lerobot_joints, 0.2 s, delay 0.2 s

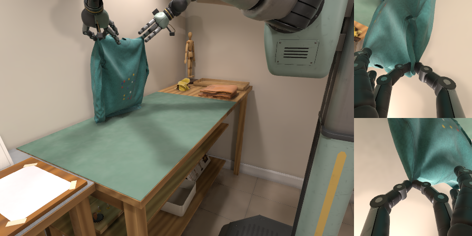R joints 112 43 -101 89 -43 3 17, 757 -137 1200, 65 45 -62, -57 82 0, 0, tips 0 -11 146, 23 78 145, 0 6 148, -23 78 145. L joints 111 46 -102 85 -42 12 8, 758 170 1198, 59 -51 -62, 66 75 1, 0, tips 0 10 145, 23 -78 145, 0 -5 147, -23 -77 145. Torso joints 755. Base. Camera 34 819 1207, 46 -81 -36, -87 -49 -1
{"right_j1.pos": 111.5, "right_j2.pos": 42.9, "right_j3.pos": -101.2, "right_j4.pos": 88.7, "right_j5.pos": -43.1, "right_j6.pos": 2.6, "right_j7.pos": 17.3, "right_grip.pos": 0, "right_thumb_x.pos": 0.0, "right_thumb_y.pos": -10.8, "right_thumb_z.pos": 145.7, "right_index_x.pos": 23.0, "right_index_y.pos": 77.8, "right_index_z.pos": 145.0, "right_middle_x.pos": 0.0, "right_middle_y.pos": 5.5, "right_middle_z.pos": 148.2, "right_ring_x.pos": -23.0, "right_ring_y.pos": 77.8, "right_ring_z.pos": 144.8, "left_j1.pos": 111.4, "left_j2.pos": 45.9, "left_j3.pos": -102.2, "left_j4.pos": 84.7, "left_j5.pos": -41.8, "left_j6.pos": 12.0, "left_j7.pos": 8.1, "left_grip.pos": 0, "left_thumb_x.pos": 0.0, "left_thumb_y.pos": 9.9, "left_thumb_z.pos": 145.3, "left_index_x.pos": 23.0, "left_index_y.pos": -77.9, "left_index_z.pos": 145.3, "left_middle_x.pos": 0.0, "left_middle_y.pos": -5.4, "left_middle_z.pos": 147.0, "left_ring_x.pos": -23.0, "left_ring_y.pos": -77.2, "left_ring_z.pos": 145.5, "t1.pos": 755.5, "forward.pos": 0.0, "left.pos": 0.0, "turn_left.pos": 0.0}

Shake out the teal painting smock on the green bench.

{"right_j1.pos": 109.4, "right_j2.pos": 47.8, "right_j3.pos": -101.3, "right_j4.pos": 99.7, "right_j5.pos": -43.9, "right_j6.pos": -3.2, "right_j7.pos": 20.2, "right_grip.pos": 0, "right_thumb_x.pos": 0.0, "right_thumb_y.pos": 20.3, "right_thumb_z.pos": 126.3, "right_index_x.pos": 23.0, "right_index_y.pos": 77.8, "right_index_z.pos": 145.0, "right_middle_x.pos": 0.0, "right_middle_y.pos": -39.6, "right_middle_z.pos": 112.3, "right_ring_x.pos": -23.0, "right_ring_y.pos": 77.8, "right_ring_z.pos": 144.8, "left_j1.pos": 109.2, "left_j2.pos": 51.8, "left_j3.pos": -102.0, "left_j4.pos": 96.9, "left_j5.pos": -42.3, "left_j6.pos": 4.9, "left_j7.pos": 11.3, "left_grip.pos": 0, "left_thumb_x.pos": 0.0, "left_thumb_y.pos": -20.1, "left_thumb_z.pos": 126.8, "left_index_x.pos": 23.0, "left_index_y.pos": -77.9, "left_index_z.pos": 145.3, "left_middle_x.pos": 0.0, "left_middle_y.pos": 37.0, "left_middle_z.pos": 113.6, "left_ring_x.pos": -23.0, "left_ring_y.pos": -78.0, "left_ring_z.pos": 145.0, "t1.pos": 755.2, "forward.pos": 0.2, "left.pos": 0.1, "turn_left.pos": 0.0}
